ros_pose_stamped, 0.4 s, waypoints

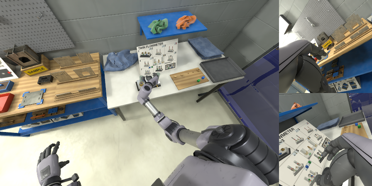R 548 -434 973, 79 -36 -50, -39 -92 5, 45, tips 15 17 124, 23 77 125, 5 77 125, -11 40 66, -27 38 60. L 434 322 1017, 48 6 -88, -88 8 -47, 96, tips 15 12 123, 26 -105 124, 5 -106 125, -16 -106 122, -40 -102 103. Base. Head -39 62. Camera 210 -40 1614, 36 -29 -88, -63 -78 0
right_pose: {position: {x: 0.5482, y: -0.4340, z: 0.9732}, orientation: {x: 0.850, y: -0.159, z: 0.488, w: 0.120}}
right_gripper: {position: 0.0454}
right_thumb: {thumb_x: 0.0149, thumb_y: 0.0167, thumb_z: 0.1244}
right_index: {index_x: 0.0232, index_y: 0.0773, index_z: 0.1253}
right_middle: {middle_x: 0.0050, middle_y: 0.0769, middle_z: 0.1248}
right_ring: {ring_x: -0.0113, ring_y: 0.0400, ring_z: 0.0660}
right_little: {little_x: -0.0270, little_y: 0.0376, little_z: 0.0596}
left_pose: {position: {x: 0.4335, y: 0.3219, z: 1.0165}, orientation: {x: -0.662, y: 0.707, z: -0.145, w: 0.201}}
left_gripper: {position: 0.0960}
left_thumb: {thumb_x: 0.0150, thumb_y: 0.0120, thumb_z: 0.1231}
left_index: {index_x: 0.0259, index_y: -0.1054, index_z: 0.1244}
left_middle: {middle_x: 0.0050, middle_y: -0.1062, middle_z: 0.1253}
left_ring: {ring_x: -0.0161, ring_y: -0.1063, ring_z: 0.1217}
left_little: {little_x: -0.0397, little_y: -0.1020, little_z: 0.1032}
base: {forward: 0.0000, left: 0.0000, turn_left: 0.000}
head: {pan: -0.679, tilt: 1.084}

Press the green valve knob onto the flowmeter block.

right_pose: {position: {x: 0.5462, y: -0.4403, z: 1.0125}, orientation: {x: 0.896, y: -0.049, z: 0.437, w: 0.056}}
right_gripper: {position: 0.0356}
right_thumb: {thumb_x: 0.0151, thumb_y: 0.0253, thumb_z: 0.1232}
right_index: {index_x: 0.0229, index_y: 0.0711, index_z: 0.1243}
right_middle: {middle_x: 0.0050, middle_y: 0.0712, middle_z: 0.1239}
right_ring: {ring_x: -0.0114, ring_y: 0.0406, ring_z: 0.0658}
right_little: {little_x: -0.0273, little_y: 0.0374, little_z: 0.0590}
left_pose: {position: {x: 0.4334, y: 0.3216, z: 1.0165}, orientation: {x: -0.662, y: 0.707, z: -0.145, w: 0.201}}
base: {forward: 0.0000, left: -0.0002, turn_left: 0.000}
